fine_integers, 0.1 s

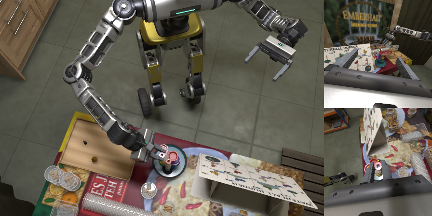R 573 -218 979, 34 60 -73, 87 -50 0, 20. L 398 199 1128, 52 -84 -13, -85 -51 -13, 110. Camera 821 -287 2070, -36 10 -93, 26 97 0
57259,-21844,97900,-22619,-13132,-8991,2021,39805,19943,112777,16875,-10916,16028,11000

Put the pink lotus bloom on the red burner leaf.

58244,-20060,97668,-22709,-13194,-8878,40,39823,19936,112767,16880,-10909,16030,11000
